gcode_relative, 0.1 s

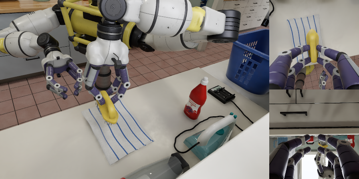R 582 187 43, 48 82 -32, -86 50 0, 30, tips 29 -28 234, 29 28 235, -29 27 235, -29 -28 234. L 620 407 138, 15 4 -99, 74 -66 9, 19, tips 29 19 233, 29 -26 234, -29 -23 234, -29 22 234. Camera 1107 713 630, -74 -28 -61, -43 90 11

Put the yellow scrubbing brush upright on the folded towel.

T1 G91 G1 X0.0 Y0.1 Z0.0 A0.0 B0.0 C0.0 S30.9
T2 G91 G1 X-10.6 Y2.4 Z-11.6 A-0.2 B-0.1 C3.1 S4.5
